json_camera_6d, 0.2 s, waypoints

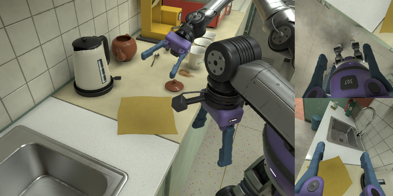R 35 -107 735, -64 71 -31, -77 -56 31, 100. L 143 96 519, 0 78 62, -31 -59 74, 100. Camera 623, 0 -78 -62
{"right": {"position": [0.035, -0.107, 0.735], "rotation": [-0.041, -0.438, -0.898, -0.771, -0.558, 0.307], "gripper": 0.100}, "left": {"position": [0.143, 0.096, 0.519], "rotation": [-0.949, 0.196, -0.246, -0.314, -0.591, 0.743], "gripper": 0.100}}

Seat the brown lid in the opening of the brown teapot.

{"right": {"position": [0.021, -0.112, 0.800], "rotation": [-0.374, -0.526, -0.764, -0.529, -0.555, 0.642], "gripper": 0.100}, "left": {"position": [0.143, 0.096, 0.519], "rotation": [-0.949, 0.196, -0.246, -0.314, -0.591, 0.743], "gripper": 0.100}}
